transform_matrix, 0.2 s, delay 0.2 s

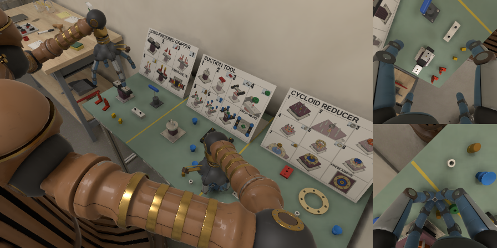R 509 -284 21, 0 1 -100, 96 27 0, 11, tips 0 -16 176, 17 0 176, 0 15 176, -14 0 176. L 449 446 214, 0 0 -100, 0 -100 0, 195, tips 0 110 179, 110 0 179, 0 -110 179, -110 0 179. Base. Camera 184 -621 900, 37 57 -73, 81 -59 -6
right matrix: -0.274 0.962 0.003 0.509 0.962 0.274 0.006 -0.284 0.005 0.004 -1.000 0.021; gripper: 0.011; thumb: 0.000 -0.016 0.176; index: 0.017 0.000 0.176; middle: 0.000 0.015 0.176; ring: -0.014 0.000 0.176
left matrix: 1.000 0.000 -0.001 0.449 0.000 -1.000 0.002 0.446 -0.001 -0.002 -1.000 0.214; gripper: 0.195; thumb: 0.000 0.110 0.179; index: 0.110 0.000 0.179; middle: 0.000 -0.110 0.179; ring: -0.110 0.000 0.179
base: 0.000 0.000 0.000

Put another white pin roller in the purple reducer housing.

right matrix: -0.274 0.962 0.003 0.510 0.962 0.274 0.006 -0.285 0.005 0.004 -1.000 0.057; gripper: 0.000; thumb: 0.000 -0.010 0.173; index: 0.008 0.000 0.171; middle: 0.000 0.006 0.171; ring: -0.005 0.000 0.171
left matrix: 1.000 0.000 -0.001 0.449 0.000 -1.000 0.001 0.446 -0.001 -0.001 -1.000 0.214
